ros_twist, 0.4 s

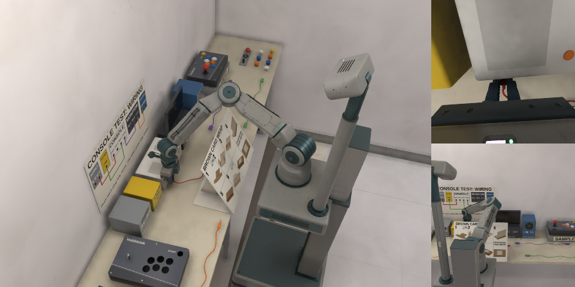R 593 172 51, 0 0 -100, 5 -100 0, 12. Base. Camera 28 1195 1505, 22 -66 -72, -94 -33 1

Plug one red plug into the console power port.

twist: {linear: {x: 0.006, y: 0.000, z: 0.000}, angular: {x: 0.00, y: 0.00, z: 0.00}}
gripper: {position: 0.006}
cmd_vel: {linear: {x: 0.000, y: 0.000}, angular: {z: 0.000}}
